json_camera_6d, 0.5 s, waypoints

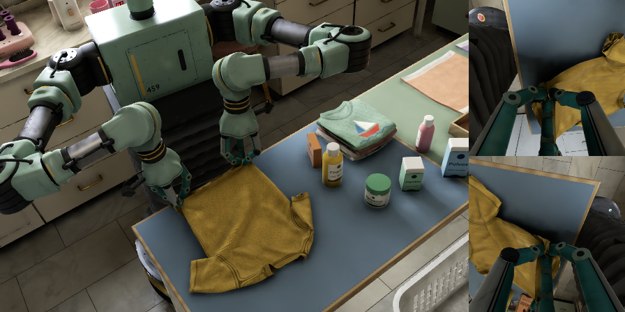R -131 100 1068, 26 69 67, -22 -64 74, 2, tips 0 -10 145, 8 3 143, -7 4 143. L 17 9 1134, 7 80 60, 89 22 -40, 3, tips 0 11 144, 8 -3 142, -7 -3 143. Base. Camera 1704, -12 -71 -70
{"right": {"position": [-0.131, 0.100, 1.068], "rotation": [-0.940, 0.342, 0.015, -0.220, -0.636, 0.740], "gripper": 0.002, "thumb": [0.000, -0.010, 0.145], "index": [0.008, 0.003, 0.143], "middle": [-0.007, 0.004, 0.143]}, "left": {"position": [0.017, 0.009, 1.134], "rotation": [0.451, -0.564, 0.692, 0.890, 0.221, -0.399], "gripper": 0.003, "thumb": [0.000, 0.011, 0.144], "index": [0.008, -0.003, 0.142], "middle": [-0.007, -0.003, 0.143]}, "base": [0.000, 0.000, 0.000]}

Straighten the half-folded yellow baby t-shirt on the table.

{"right": {"position": [-0.139, 0.069, 1.058], "rotation": [-0.959, 0.211, 0.190, -0.004, -0.681, 0.733], "gripper": 0.007, "thumb": [0.000, 0.007, 0.134], "index": [-0.012, -0.006, 0.130], "middle": [0.012, -0.007, 0.129]}, "left": {"position": [0.013, -0.021, 1.123], "rotation": [0.185, -0.584, 0.791, 0.979, 0.039, -0.200], "gripper": 0.003, "thumb": [0.000, -0.003, 0.135], "index": [-0.010, 0.006, 0.130], "middle": [0.012, 0.007, 0.130]}, "base": [0.000, 0.000, 0.000]}
